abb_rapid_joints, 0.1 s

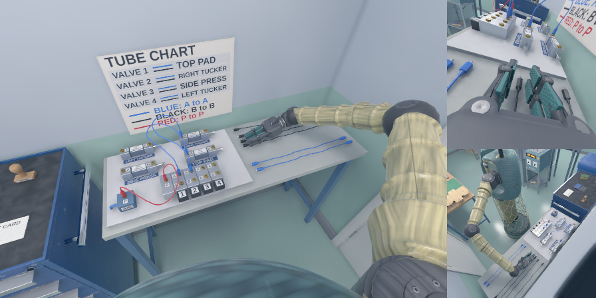R joints 82 55 61 67 -3 -71 59, 784 -375 47, -2 93 -36, 100 2 0, 28. Torso joints 767. Base. Head -18 47. Camera 127 -26 765, 65 -21 -73, -31 -95 0
MoveAbsJ [81.6,54.7,61.1,67.3,-2.5,-70.9,59.3], vmax, fine, tool0;
g_MoveTo 27.8;
Set_torso [766.5];
Set_base [0.0,0.0,0.0];
Set_head [-18.0,47.0];

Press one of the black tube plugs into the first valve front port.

MoveAbsJ [80.6,53.7,61.0,66.4,-2.2,-70.7,58.3], vmax, fine, tool0;
